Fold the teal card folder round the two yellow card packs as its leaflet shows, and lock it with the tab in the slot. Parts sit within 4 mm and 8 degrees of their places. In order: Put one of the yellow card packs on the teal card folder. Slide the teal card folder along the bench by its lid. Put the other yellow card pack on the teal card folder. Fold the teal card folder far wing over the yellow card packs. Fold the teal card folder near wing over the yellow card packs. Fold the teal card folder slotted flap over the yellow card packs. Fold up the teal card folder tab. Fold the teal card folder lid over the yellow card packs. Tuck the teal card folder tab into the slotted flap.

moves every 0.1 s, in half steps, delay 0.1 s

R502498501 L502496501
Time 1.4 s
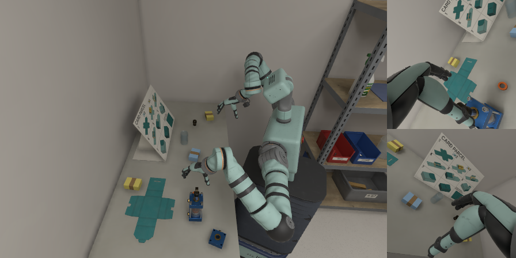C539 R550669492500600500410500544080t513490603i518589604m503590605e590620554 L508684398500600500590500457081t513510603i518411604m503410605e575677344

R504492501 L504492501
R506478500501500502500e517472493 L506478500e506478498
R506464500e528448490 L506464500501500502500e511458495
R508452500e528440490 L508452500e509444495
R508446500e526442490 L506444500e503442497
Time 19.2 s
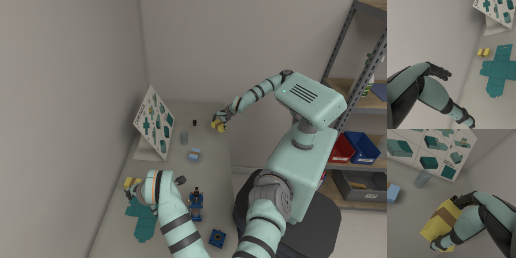C539 R543697507500600500432500574071t513498605i518582605m503582605e625629517 L465653348500600500579500439081t513510603i518411604m503410605e521640278

hold
hold
hold
E490500
E465500
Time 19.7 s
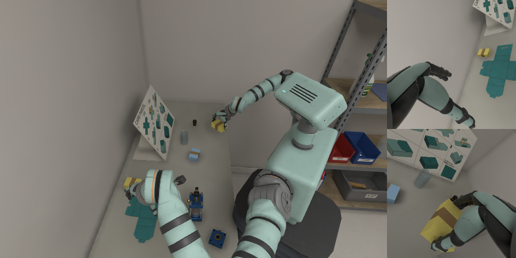C539 R543697507500600500432500574071t512498604i518582605m503582605e625629517 L465652348500600500579500439081t513510603i518411604m503410605e521640278

E431500
Rt501518501 E402500
E388500
E393500
E417500
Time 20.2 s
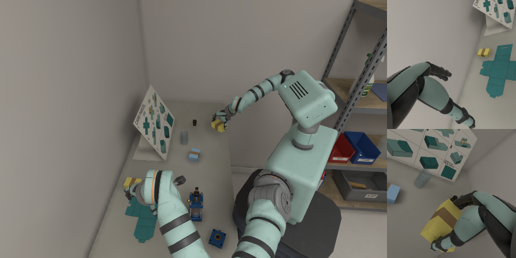C539 R543697507500600500432500574071t512498604i518582605m503582605e625629517 L465652348500600500579500439081t513510603i518411604m503410605e521640278

E451500
hold
hold
hold
hold
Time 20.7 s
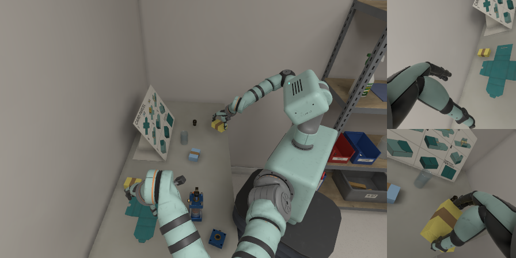C539 R543697507500600500432500574071t512498604i518581605m503582605e625629517 L465652348500600500579500439081t513510603i518411604m503410605e521640278

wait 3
Lt500504499i500495498m500498499
Rt502518501 Lt499511494i500488493m500491495
Lt500516490i500484490m500486491
Lt500516488i500485489m500485490
Lt500511491i500488491
Li500491492m500492493
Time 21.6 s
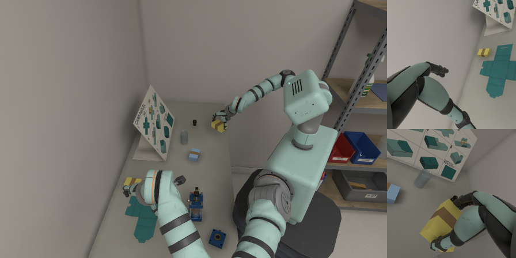C539 R543697507500600500432500574071t513497604i518581605m503582605e625629517 L465652348500600500579500439081t512525595i518398598m503398597e521640278

Li500494494m500495496
Lt501501499i500496495
Li500496495
Li500496495
Li501497496
Li501497496
Li501497496
Li500497496
L502498499i500498497
